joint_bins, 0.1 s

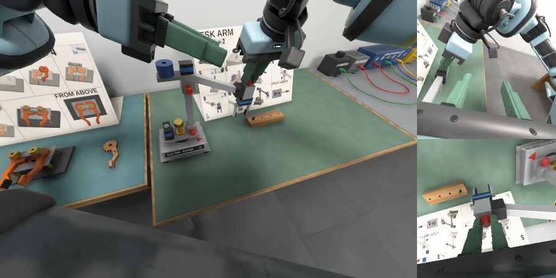R joints 145 19 -90 87 -83 81 42, 579 -23 213, 30 18 -94, -46 89 3, 15. L joints 127 53 -62 124 111 -47 10, 440 52 321, 21 -89 -39, -94 -30 16, 53. Torso joints 308. Base. Head 11 52. Camera 218 14 400, 61 12 -79, 19 -98 0

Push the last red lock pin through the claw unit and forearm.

128 128 128 128 128 128 128 64 128 128 128 128 128 128 128 122 128 128 128 128 128 128
